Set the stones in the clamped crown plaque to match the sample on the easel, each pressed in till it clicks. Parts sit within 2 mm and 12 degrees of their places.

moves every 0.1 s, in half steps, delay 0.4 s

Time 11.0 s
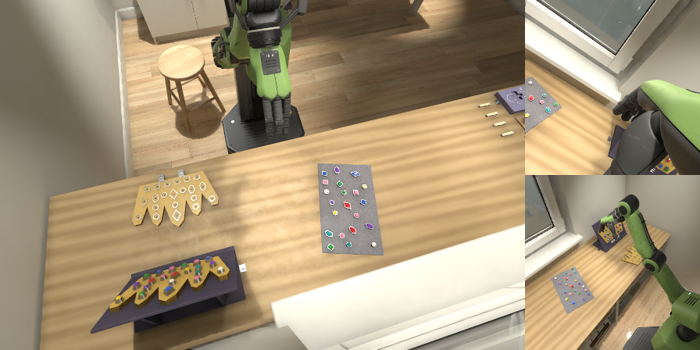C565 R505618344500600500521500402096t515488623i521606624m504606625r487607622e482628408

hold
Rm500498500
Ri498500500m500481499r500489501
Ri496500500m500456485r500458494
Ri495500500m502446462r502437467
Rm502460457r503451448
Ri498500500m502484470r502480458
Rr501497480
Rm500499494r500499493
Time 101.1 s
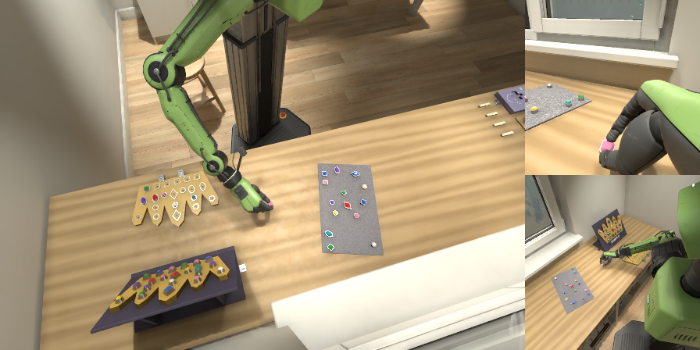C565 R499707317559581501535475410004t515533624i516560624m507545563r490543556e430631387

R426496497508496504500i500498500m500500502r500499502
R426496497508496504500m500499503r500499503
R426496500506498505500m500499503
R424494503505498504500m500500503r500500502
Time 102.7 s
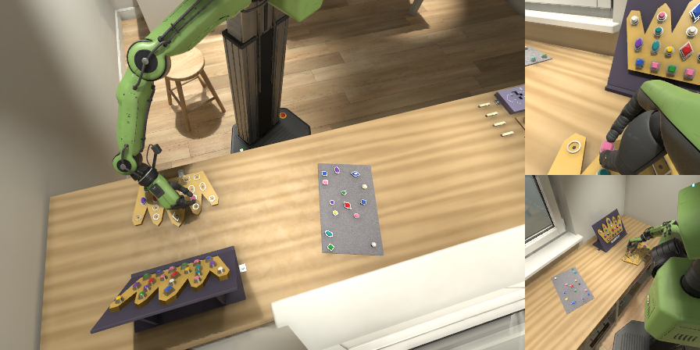C565 R434706324548586516540495408004t515533624i516561625m507544567r490542560e426622385

R433502536500508507500
R440504536500508507500
R453506531500508507500
R466506522499506506500
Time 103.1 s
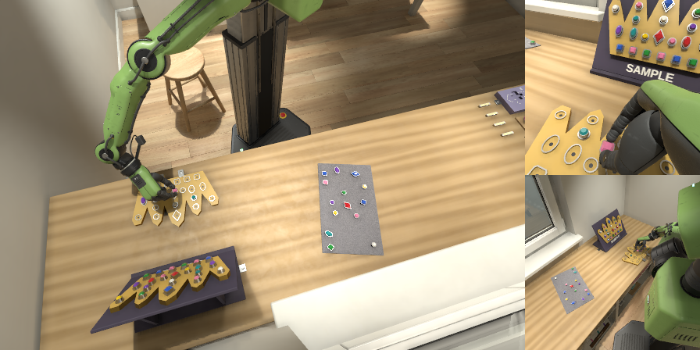C565 R416707333544589514534499406004t515533624i516561625m507544567r490542560e425623389

R484504512500504503500
R495500504
Rt500502500i500498500
Rt499499501i499501501m499499507r500498506
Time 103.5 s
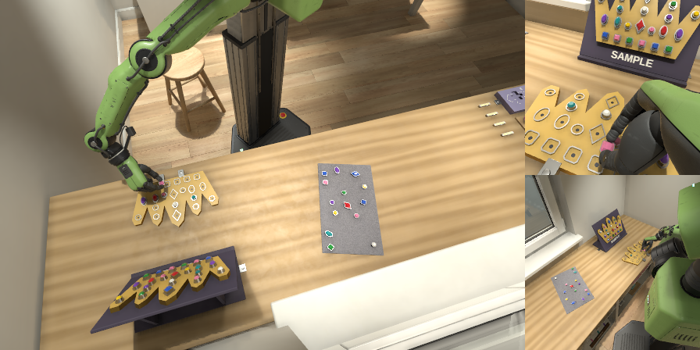C565 R408708338541590512529500404004t515533624i516561625m507544567r490542560e424626392

Rt499500501i499499501
Rt500502501i500497501m500500505r500499505
Rt500503500i500496500
Rt500504500i501494500
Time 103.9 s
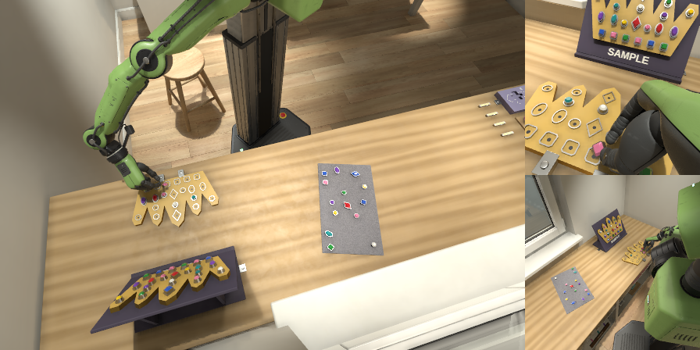C565 R407708338541591512528500404000t515536623i516558625m506544569r490541561e424626392

Rt500504500
Rt500494500i499506499
R503500500497494502500t500486500i498518500
R504498499496488505500i499515499
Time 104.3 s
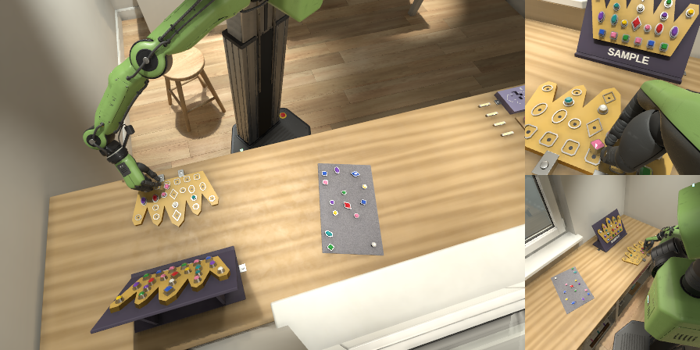C565 R407708338541591512528500404000t515538624i516554626m506544574r490540566e424626392

R506496495493484507500
R508496494491478509500i500502500
R511496495488474511500
R511496495489470513500
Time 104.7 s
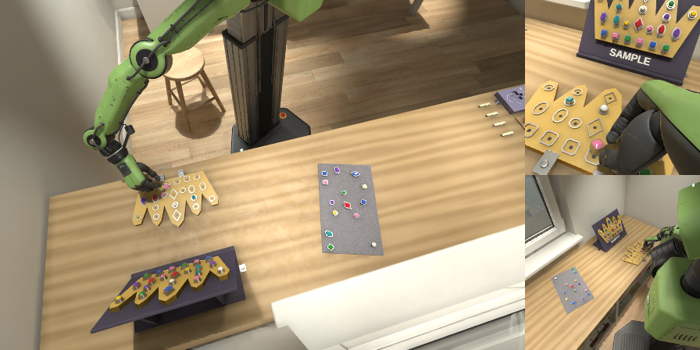C565 R407707338538592512534499406014t515527624i515567625m506544574r490540566e424626392

R511494495488468514500
R511496495488468514500
R511496495487470512500
R509496496487470512500
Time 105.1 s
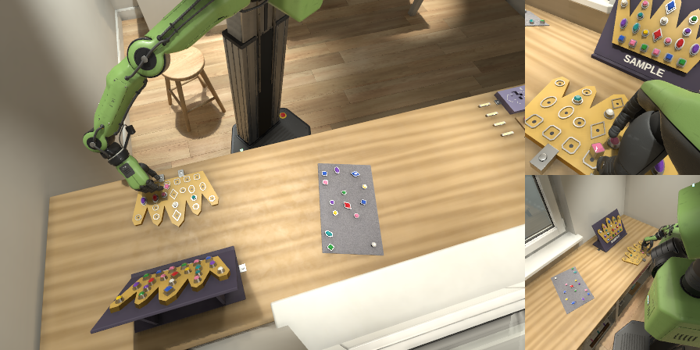C565 R409707337529595511549495413016t515525624i515569626m506544574r490540566e424623391

R509500496488470514500
R510502497488470514500
R510502500487470512500
R510504500487470512500
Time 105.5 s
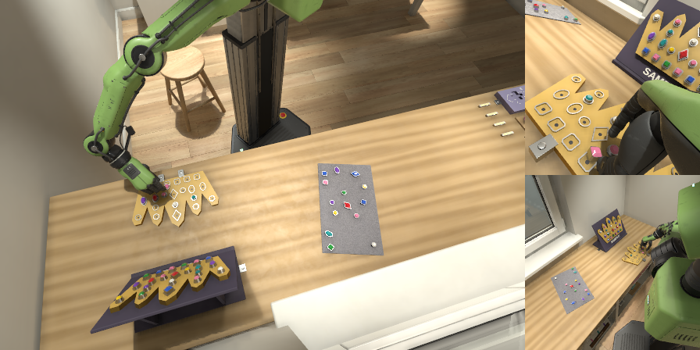C565 R410706336518598507568493427016t515525624i515569626m506544574r490540566e423620389

R510508503487470512500
R510510503487470512500
R510510503488474511500
R507510503490478510500
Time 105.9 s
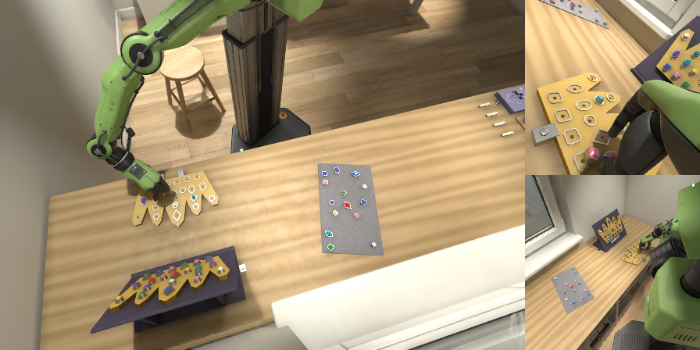C565 R412708335506600500585495447016t515525624i515569626m506544574r490540566e423617387

R505508504490482507500
R504504502494488505500
R501502502
hold
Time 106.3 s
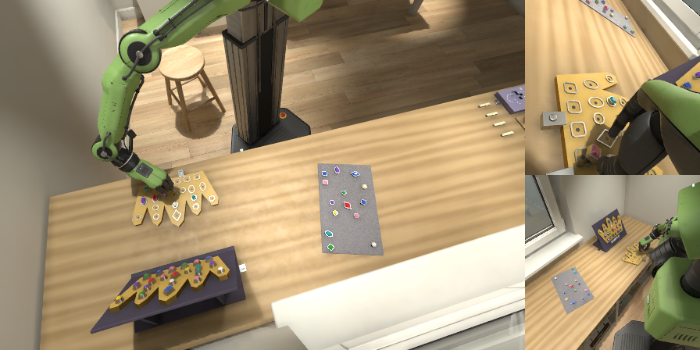C565 R413710335499600491593498464016t515525624i515569626m506544574r490540566e423615387

hold
R496500508501496502500
R493504515500494503500
R495512511495496504500
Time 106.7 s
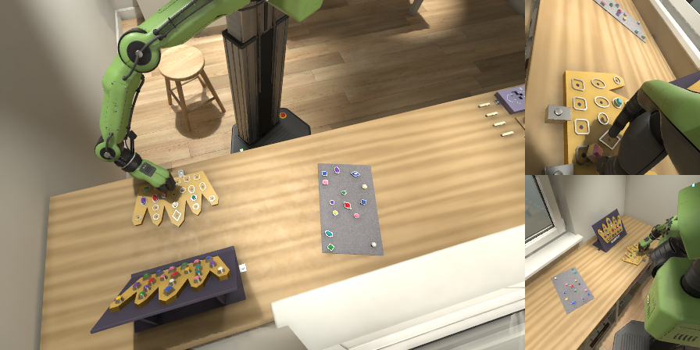C565 R414710335498599489595499468016t515525624i515569626m506544574r490540566e423615387

R499518506494500505500t500501500i500498500
R501518502495502504500t500505499i500494499m500500499r500500499
R502512499497502502500t500501500i500499500m499500500r500501500
R500506500r500500501
R500502500i500501500m500500501r500500501
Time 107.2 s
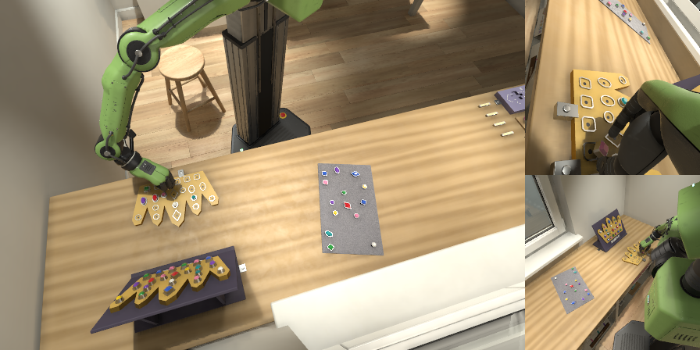C565 R412713338496599487595500470016t515526624i515568626m506544574r490540566e422615388

Ri499501500
R500500500500500500500t500503500i500496500
Rt500505500
Ri500495500
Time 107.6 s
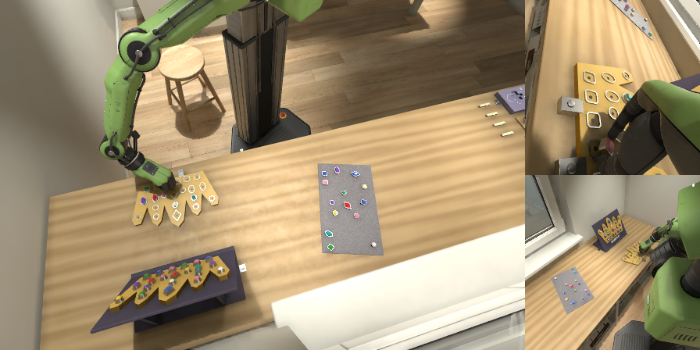C565 R413714337494599485595501469013t515527624i516566625m506544574r490540566e422616389

Rt500504500i500495500
R501500502t500504500i500495500
Rt500501500i500498500
Rt501505498i501494498m500500498r500500498
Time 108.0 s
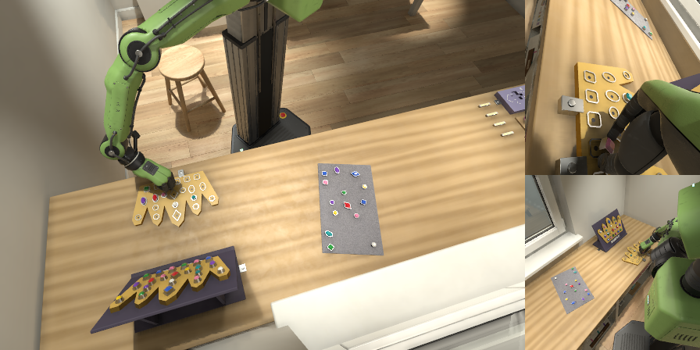C565 R413714337494599485595501469007t515531624i516562625m506544575r490540567e422616389

Rt501510497i502490496m500500497r500500497
Rm500500497r500500497
Rt501511497i501491497m500500497r500500497
Rm500500497r500500497
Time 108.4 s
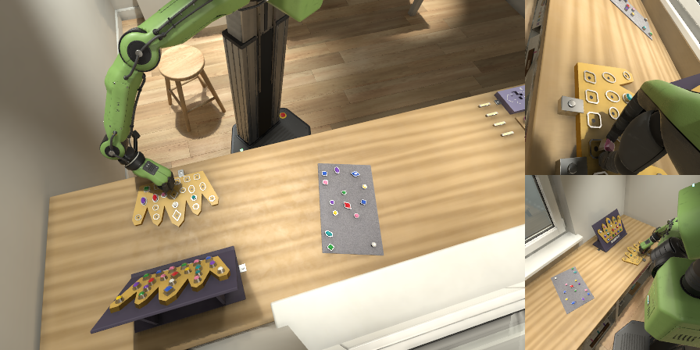C565 R413714337494599485595501469005t515532624i516560626m506544574r490540565e422616389

Rm500500497r500500497
hold
Rm500500497r500501497
hold
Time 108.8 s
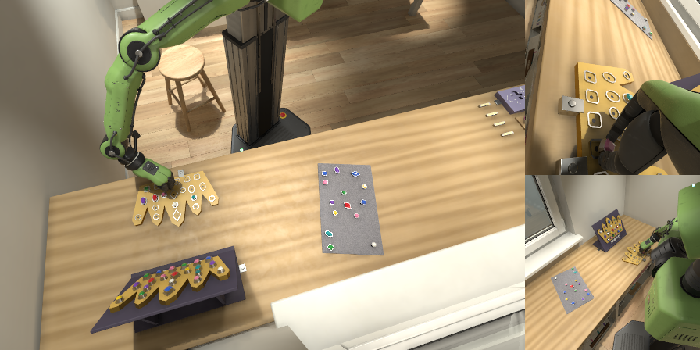C565 R413714338494599485595501469005t515532624i516559625m506544570r490540562e422616389

hold
R500492500m500500497r500501498e500494500
R500478500e500480500
R500464500e500466500
R501452502m500501498r500501499e502458499
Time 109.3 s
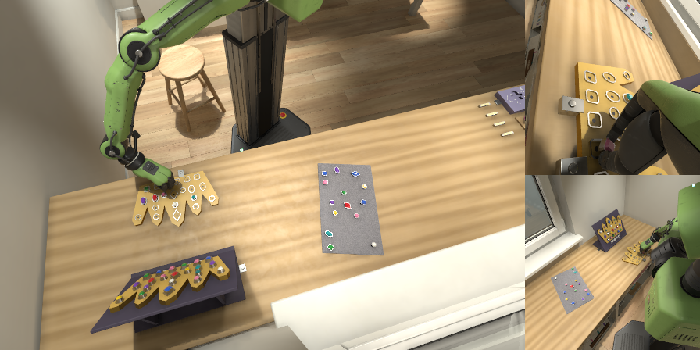C565 R413714338494599485595501469005t515532624i516559625m507544567r490541558e422616389

R501444502e500454497
R501446502e500452497
R502450503e500454500
R502452503e500456500
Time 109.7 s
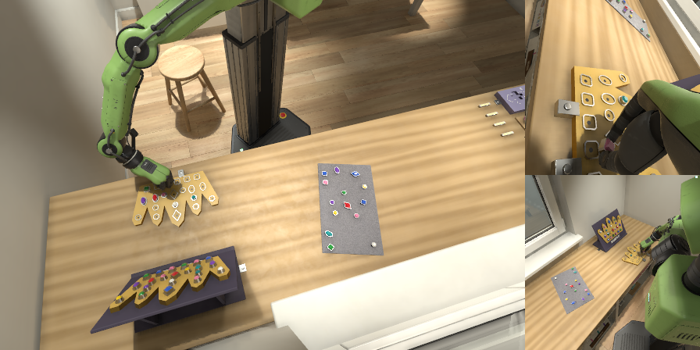C565 R412708337495599485595501469005t515532624i516559625m507544564r490543556e422610389

R502452503e500456500
R503452500e500456500
R503450500e500456500
R503452500e500456500
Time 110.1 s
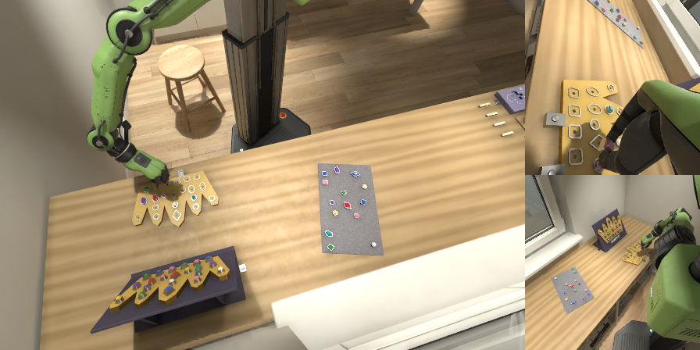C565 R412697337495599486595501470005t515532624i516560625m507545563r490543556e422599388

R501464502e499460506
R502480503e499476506
hold
hold
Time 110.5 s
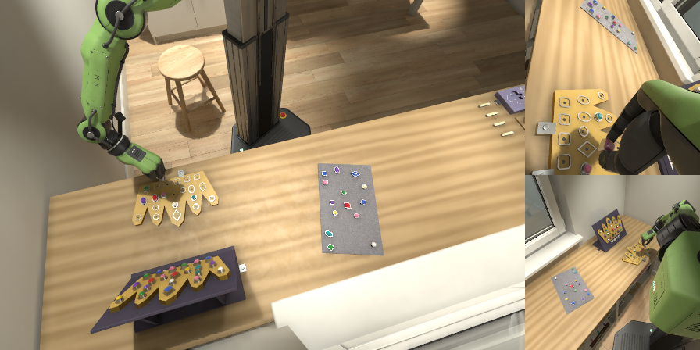C565 R412688337495599486595500470005t515532624i516559625m507545563r490543556e422590388

hold
hold
hold
R500504500500506500500
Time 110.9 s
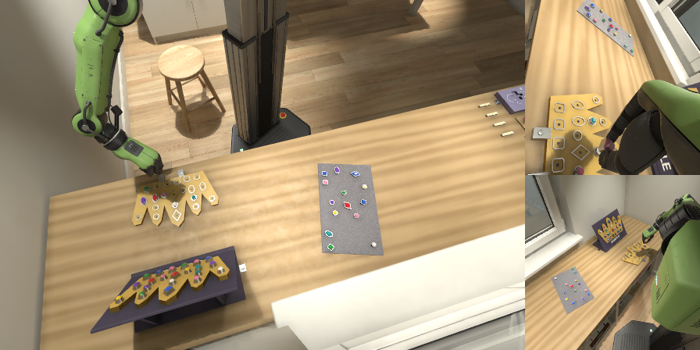C565 R413685338494599485595501469005t515532624i516560625m507545563r490543556e422586389

R500510500502512499500
R499518498503520500500
R499522498503526500500
R499526498504530499500
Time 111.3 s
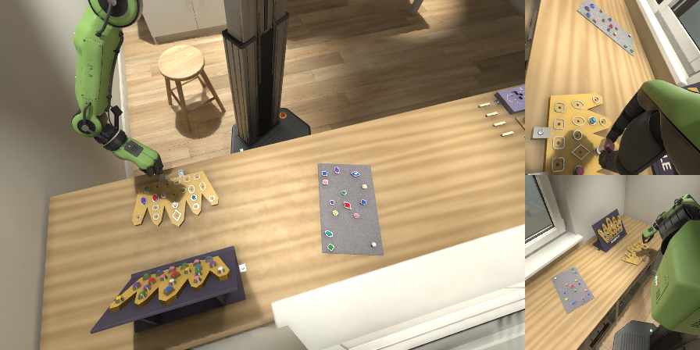C565 R413685337494599485595501468005t515532624i516560625m507545563r490543556e422587389

R500528500506532501500
R497528500506534501500
R496528498503534500500
R496528501503534500500
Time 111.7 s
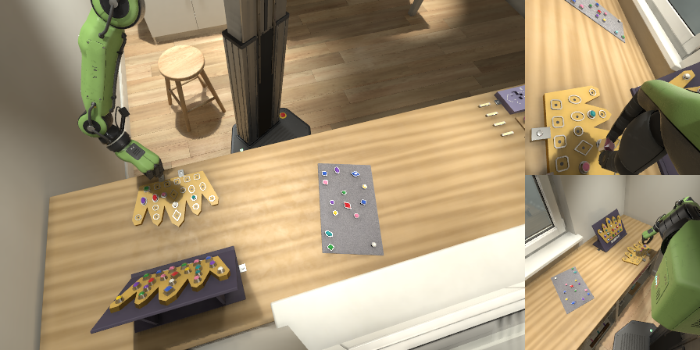C565 R412690337492599489587502452005t515532624i516560625m507545563r490543556e422589391

R497526502503534500500
R498526501503534500500
R497524500503532500500
R497524500503532498500
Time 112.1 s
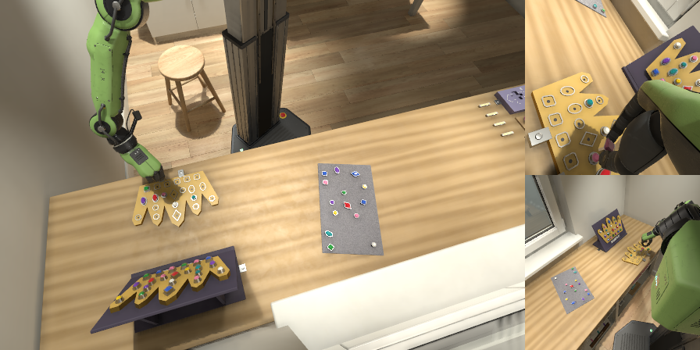C565 R411696338490599495573504432005t515532624i516560625m507545563r490543556e422593394

R497524500503534498500
R497524500503534500500
R497524502503532500500
R498520504502530499500
